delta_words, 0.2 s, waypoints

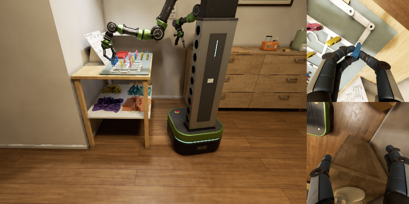R 307 321 1966, 6 100 3, -50 0 86, 126, tips 0 -75 146, 12 74 147, -12 74 147. L -344 326 1326, 13 99 4, -89 13 -44, 0, tips 0 7 144, 12 -14 147, -12 -3 145. Base. Camera 1188, 0 48 88, 100 0 0

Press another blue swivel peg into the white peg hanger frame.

R right 0 L right 1 down 8 tipaway 0t500489495i500516494m500503499 B500500500
